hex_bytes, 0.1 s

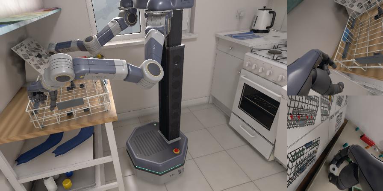R -673 490 1277, -1 100 0, -33 0 95, 21, tips 16 32 123, 23 68 125, 6 67 125, -10 40 59, -21 40 54. L -395 348 575, -28 96 4, 81 26 -53, 25, tips 15 -20 124, 15 -75 125, 6 -43 74, -10 -40 66, -21 -39 60. Base. Camera 1328, -3 50 87, 100 6 0

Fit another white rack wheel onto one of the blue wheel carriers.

800800800800800800F0280080080080080080080080080080180C7F27FD8087F2800800800800800800BD8800800800800800800800800800800800800800800800800800800
